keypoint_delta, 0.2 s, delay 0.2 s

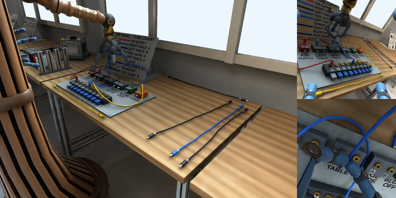R -234 408 1280, 0 100 0, 39 0 -92, 0, tips 0 -8 166, 121 0 175, 0 10 165, -127 0 172. L -664 261 1173, 98 -2 19, 5 -95 -32, 195, tips 0 110 179, 110 0 179, 0 -109 179, -109 0 179. Camera 505, 0 44 90, 100 0 0

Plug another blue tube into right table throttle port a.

Rt500507495i500500499m499491494r495500497 L500500500t500501500i500500500m500500500r499500500
